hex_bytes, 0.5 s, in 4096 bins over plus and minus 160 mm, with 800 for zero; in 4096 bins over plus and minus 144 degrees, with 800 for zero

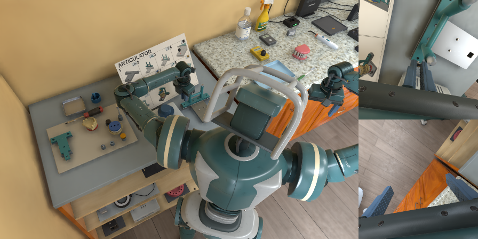R 556 831 673, 0 100 0, -97 0 25, 110. L 34 1039 921, 6 100 5, 68 0 -73, 9. Base. Camera 1119, 0 80 60, 100 -1 0

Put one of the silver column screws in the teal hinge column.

8008008008008008000008017F78CE7FF7FF803FFF800800800
